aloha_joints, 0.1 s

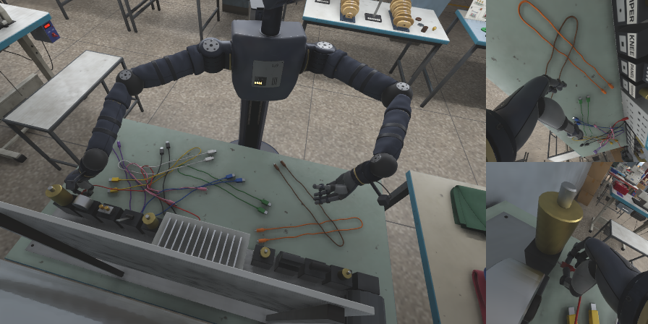R joints 75 70 -91 59 -128 69 -67, 519 -722 30, 24 -7 -97, -27 -96 0, 1, tips 18 35 106, 19 56 108, 6 45 63, -10 43 56, -22 42 51. L joints 94 42 -100 75 -55 69 -68, 606 138 153, -5 -94 -34, -2 -34 94, 96, tips 15 12 123, 21 -106 124, 4 -106 125, -13 -107 122, -28 -104 102. Torso joints 656. Base. Camera 954 -179 862, -57 8 -82, 6 100 5
[1.639, 0.739, -1.742, 1.308, -0.956, 1.211, -1.194, 1.00, 0.015, 0.012, 0.123, 0.021, -0.106, 0.124, 0.004, -0.106, 0.125, -0.013, -0.107, 0.122, -0.028, -0.104, 0.102, 1.302, 1.215, -1.591, 1.027, -2.227, 1.206, -1.169, 0.01, 0.018, 0.035, 0.106, 0.019, 0.056, 0.108, 0.006, 0.045, 0.063, -0.010, 0.043, 0.056, -0.022, 0.042, 0.051, 0.656, 0.000, 0.000, 0.000]

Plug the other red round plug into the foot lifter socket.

[1.639, 0.739, -1.742, 1.308, -0.956, 1.211, -1.194, 1.00, 0.015, 0.012, 0.123, 0.021, -0.106, 0.124, 0.004, -0.106, 0.125, -0.013, -0.107, 0.122, -0.028, -0.104, 0.102, 1.303, 1.211, -1.592, 1.013, -2.222, 1.194, -1.207, 0.01, 0.017, 0.042, 0.102, 0.020, 0.048, 0.103, 0.006, 0.045, 0.063, -0.010, 0.044, 0.055, -0.022, 0.042, 0.051, 0.656, 0.000, 0.000, 0.000]
